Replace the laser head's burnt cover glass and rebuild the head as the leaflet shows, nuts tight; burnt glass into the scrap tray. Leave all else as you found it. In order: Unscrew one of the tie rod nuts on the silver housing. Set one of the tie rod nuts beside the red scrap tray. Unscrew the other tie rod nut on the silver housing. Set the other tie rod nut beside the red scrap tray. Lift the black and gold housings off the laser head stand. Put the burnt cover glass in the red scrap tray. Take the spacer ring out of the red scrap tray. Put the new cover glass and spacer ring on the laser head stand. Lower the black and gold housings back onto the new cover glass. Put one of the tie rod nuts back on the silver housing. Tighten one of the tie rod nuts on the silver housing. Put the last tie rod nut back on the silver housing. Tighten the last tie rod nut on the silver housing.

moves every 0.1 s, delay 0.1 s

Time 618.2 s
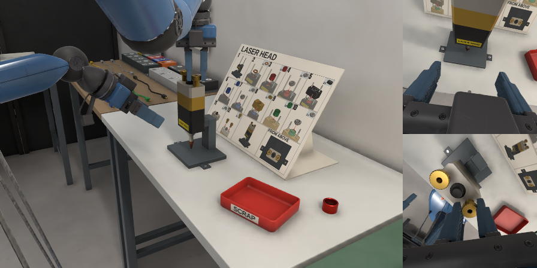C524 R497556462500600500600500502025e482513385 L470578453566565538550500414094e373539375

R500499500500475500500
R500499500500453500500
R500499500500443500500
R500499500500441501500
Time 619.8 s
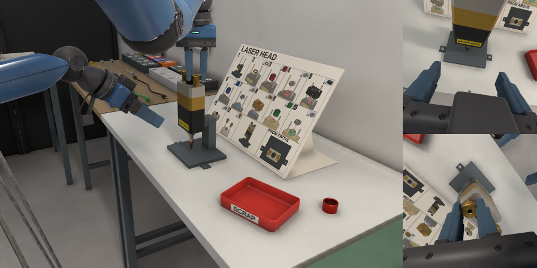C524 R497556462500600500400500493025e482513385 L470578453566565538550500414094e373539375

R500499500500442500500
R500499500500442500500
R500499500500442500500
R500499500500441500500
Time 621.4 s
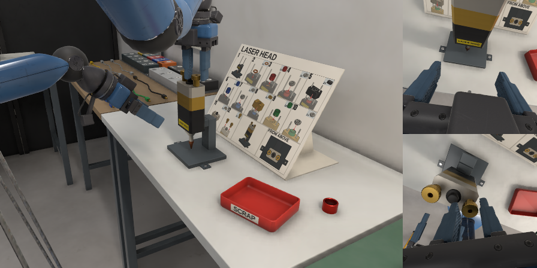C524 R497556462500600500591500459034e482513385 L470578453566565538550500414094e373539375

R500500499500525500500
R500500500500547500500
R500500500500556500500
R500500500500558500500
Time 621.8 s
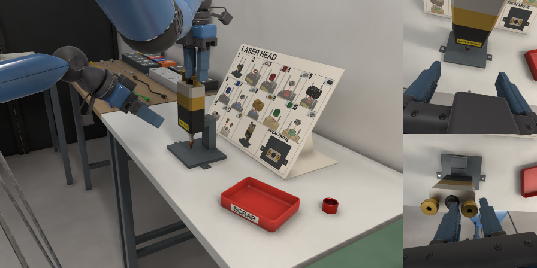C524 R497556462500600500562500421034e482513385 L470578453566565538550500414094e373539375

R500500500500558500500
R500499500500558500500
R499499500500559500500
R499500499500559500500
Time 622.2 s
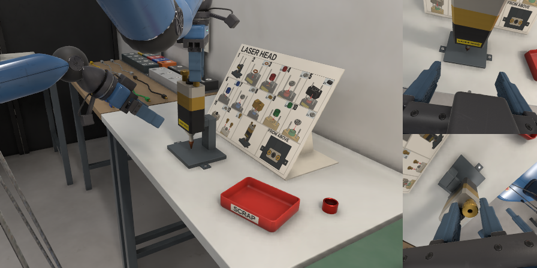C524 R497556462500600500477500403034e482513385 L470578453566565538550500414094e373539375

R500500499500558500500
R500500500500558500500
R500499500500558500500
R500499500500558500500
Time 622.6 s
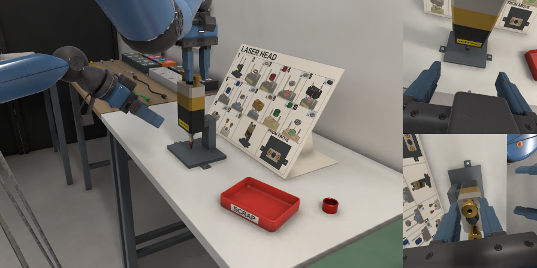C524 R497556462500600500409500458034e482513385 L470578453566565538550500414094e373539375

R500500500500558500500
R500500500500558500500
R500500500500558500500
R500500500500558500500
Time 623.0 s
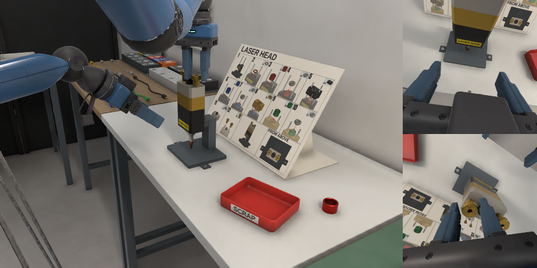C524 R497556462500600500410500545034e482513385 L470578453566565538550500414094e373539375

R500499500500558500500
R500499500500558500500
R500500500500558500500
R500500500500559500500
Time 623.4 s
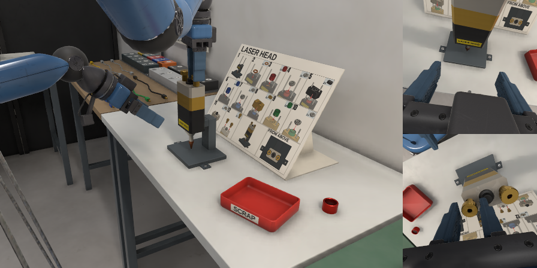C524 R498556462500600499479501598034e482513385 L470578453566565538550500414094e373539375

R500500500501559500500
R500500499501558500500
R500500499500558500500
R500499500500558500500
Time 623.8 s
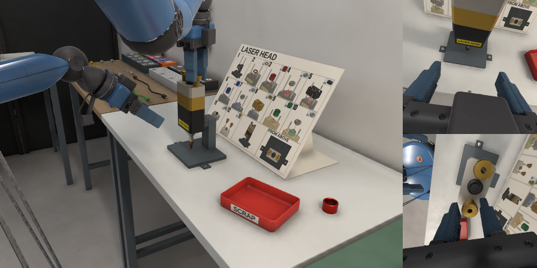C524 R498556462500600500564500577034e482514385 L470578453566565538550500414094e373539375

R499499500500558500500
R499500500500554500500
R500500500500533500500
R500499500500511500500
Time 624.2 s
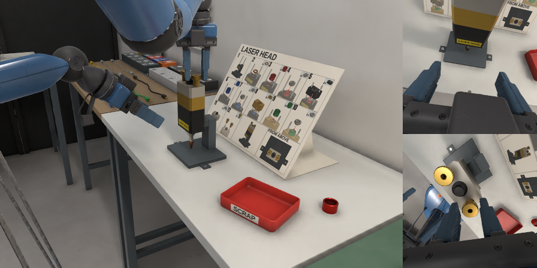C524 R497556462500600500600500507034e482513385 L470578453566565538550500414094e373539375

hold
hold
R500500500500500500482
hold
hold
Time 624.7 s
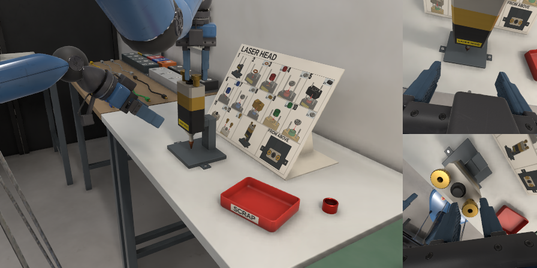C524 R497556462500600500600500502034e482513385 L470578453566565538550500414094e373539375

hold
R500500500500496500500
R500500500500475500500
R500500500500453500500
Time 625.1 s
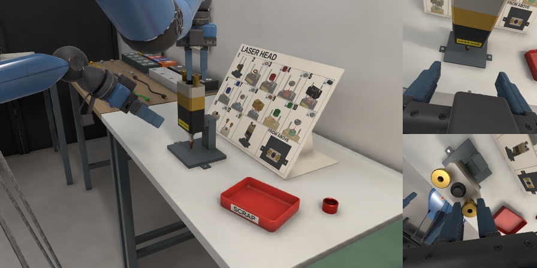C524 R497556462500600500599500510025e482513385 L470578453566565538550500414094e373539375

R500500500500443500500
R500500500500442500500 L500500501
R500500500500442500500
R500500500500442500500
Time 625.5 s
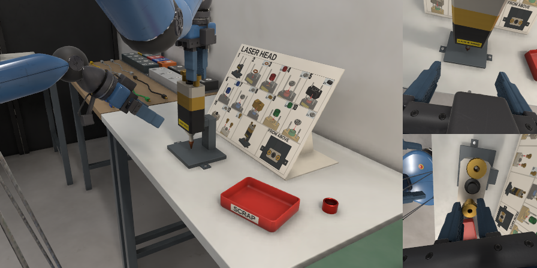C524 R497556462500600500557500582025e482513385 L470578453566565538550500414094e373539375

R500500500500441500500
R500500500500441500500
R500500500500442500500
R500500500500442500500
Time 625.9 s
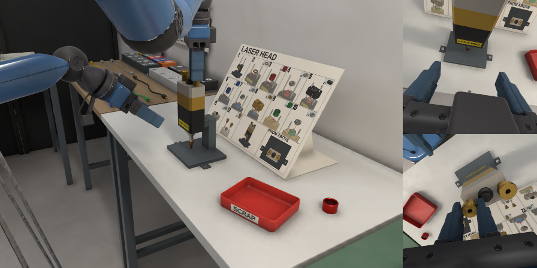C524 R497555462500600500471500596025e482513385 L470578453566565538550500414094e373539375

R500500500500442500500
R500500500500442500500
R500500500500441500500
R500500500500442500500
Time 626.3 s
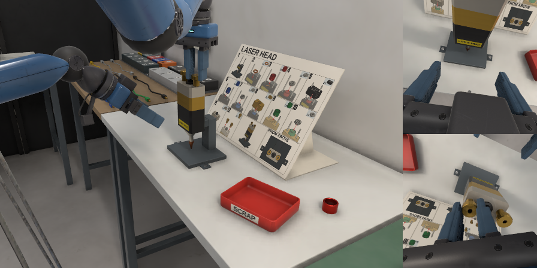C524 R497555462500600500407500537025e482513385 L470578453566565538550500414094e373539375

R500500500500442500500
R500500500500442500500
R500500500500442500500
R500500500500442500500
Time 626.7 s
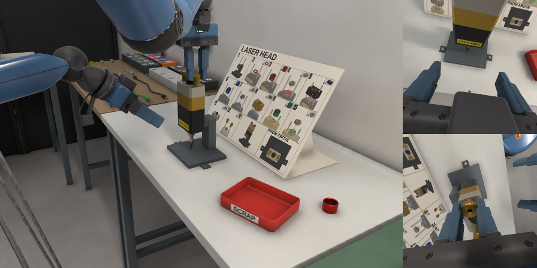C524 R497555462500600500413500451025e482513385 L470578453566565538550500414094e373539375

R500500500500442500500
R500500500500442500500
R500500500500441500500
R500500500500441500500
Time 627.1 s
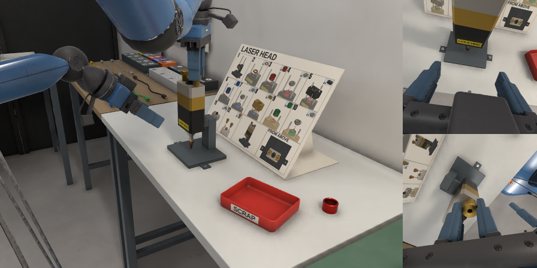C524 R497555462500600500485500401025e482513385 L470578453566565538550500414094e373539375

R499500500500442500500
R499499500500442500500
R500499500500442500500
R500499500500446500515
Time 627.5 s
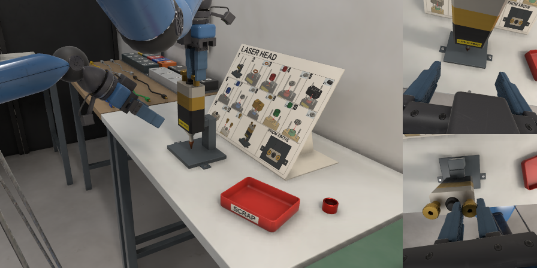C524 R497555462500600500568500426025e482513385 L470578453566565538550500414094e373539375

R500499500500466500509
hold
hold
R500500500500504500500
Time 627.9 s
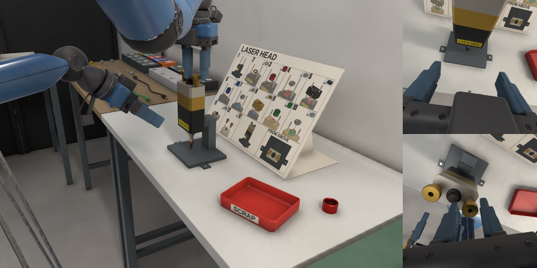C524 R497555462500600500592500460034e482513385 L470578453566565538550500414094e373539375

R500500499500525500500
R500500499500547500500
R500500500500557500500
R500500500500558500500
